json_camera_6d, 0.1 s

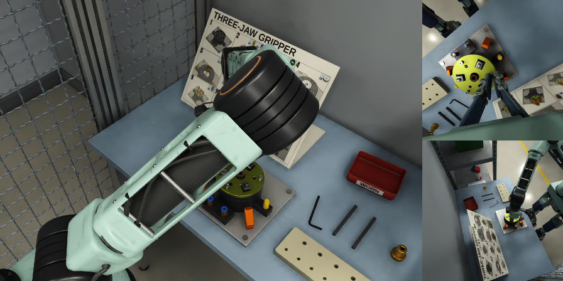R 57 36 994, 0 67 74, -48 -65 59, 8. Base. Camera 867, 1 -67 -74
{"arm": {"position": [0.057, 0.036, 0.994], "rotation": [-0.876, 0.357, -0.325, -0.482, -0.649, 0.588], "gripper": 0.008}, "base": [0.000, 0.000, 0.000]}

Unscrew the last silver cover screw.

{"arm": {"position": [0.057, 0.038, 0.995], "rotation": [-0.859, 0.374, -0.351, -0.512, -0.638, 0.575], "gripper": 0.007}, "base": [0.000, 0.000, 0.000]}
